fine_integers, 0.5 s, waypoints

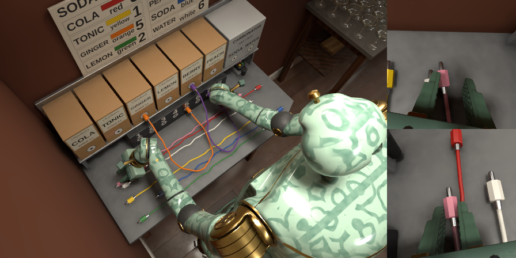R 499 -258 22, 4 -64 -76, -100 -7 0, 17. L 482 373 59, 15 63 -76, 97 -24 0, 30. Base. Camera 54 369 1212, 33 -27 -90, -61 -79 2
49902,-25782,2175,18856,-17566,6878,1732,48160,37297,5870,-20552,-16046,-7462,3000,0,0,0

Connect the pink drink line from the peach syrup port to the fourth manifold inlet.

50510,-31018,3423,18850,-17575,6876,28,47861,31408,5942,-19891,-16718,-7291,3200,-13,2,-1
